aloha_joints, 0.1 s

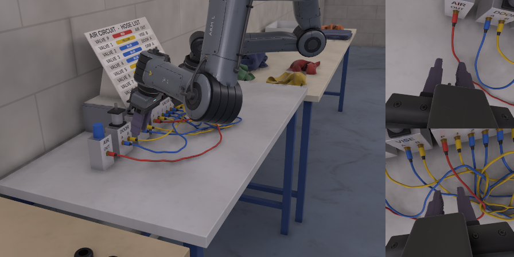R joints -13 17 -23 114 -3 -77 31, 386 -167 155, 35 0 -94, 0 -100 0, 27. L joints -3 23 -31 112 -35 -78 72, 385 132 157, 34 0 -94, 0 -100 0, 27. Torso joints 693. Base. Camera -253 1106 625, 40 -83 -38, -91 -42 -3
[-0.044, 0.408, -0.546, 1.950, -0.608, -1.365, 1.255, 0.28, -0.232, 0.301, -0.404, 1.997, -0.046, -1.345, 0.540, 0.28, 0.693, 0.000, 0.000, 0.000]

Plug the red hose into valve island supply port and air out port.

[-0.074, 0.433, -0.563, 1.996, -0.593, -1.380, 1.269, 0.32, -0.264, 0.339, -0.432, 2.041, -0.021, -1.348, 0.558, 0.31, 0.693, 0.000, 0.000, 0.000]
